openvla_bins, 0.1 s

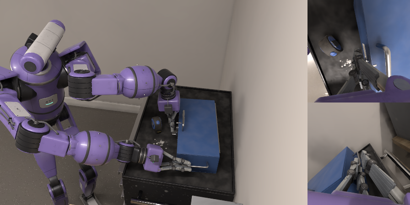R 126 247 1146, 97 23 13, -23 97 5, 3. L 84 99 1318, 13 78 61, 99 -4 -16, 0. Camera 1955, 0 -78 -63

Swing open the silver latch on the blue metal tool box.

128 128 128 128 128 128 0 128 129 129 128 128 128 0
